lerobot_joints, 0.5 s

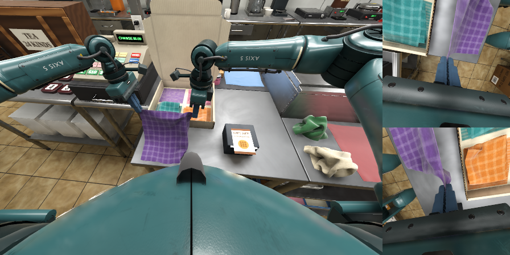R joints 98 19 -100 92 -78 78 -13, 447 -15 143, -6 10 -99, 99 -10 -7, 2. L joints 88 50 -86 97 -80 87 -49, 467 206 152, -9 -20 -98, -99 10 7, 2. Torso joints 437. Base. Head 0 52. Camera 105 0 497, 61 0 -79, 0 -100 0
{"right_j1.pos": 97.8, "right_j2.pos": 19.1, "right_j3.pos": -100.2, "right_j4.pos": 91.9, "right_j5.pos": -77.5, "right_j6.pos": 77.9, "right_j7.pos": -13.4, "right_grip.pos": 2, "left_j1.pos": 87.5, "left_j2.pos": 49.7, "left_j3.pos": -85.9, "left_j4.pos": 96.6, "left_j5.pos": -79.6, "left_j6.pos": 87.4, "left_j7.pos": -48.6, "left_grip.pos": 2, "t1.pos": 436.5, "forward.pos": 0.0, "left.pos": 0.0, "turn_left.pos": 0.0, "pan.pos": 0.0, "tilt.pos": 52.0}

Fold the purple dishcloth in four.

{"right_j1.pos": 102.1, "right_j2.pos": 18.0, "right_j3.pos": -98.9, "right_j4.pos": 94.7, "right_j5.pos": -74.6, "right_j6.pos": 82.6, "right_j7.pos": -6.8, "right_grip.pos": 0, "left_j1.pos": 90.6, "left_j2.pos": 52.5, "left_j3.pos": -83.8, "left_j4.pos": 101.5, "left_j5.pos": -76.8, "left_j6.pos": 91.0, "left_j7.pos": -45.3, "left_grip.pos": 0, "t1.pos": 436.6, "forward.pos": -0.2, "left.pos": 0.0, "turn_left.pos": 0.0, "pan.pos": -0.1, "tilt.pos": 51.9}
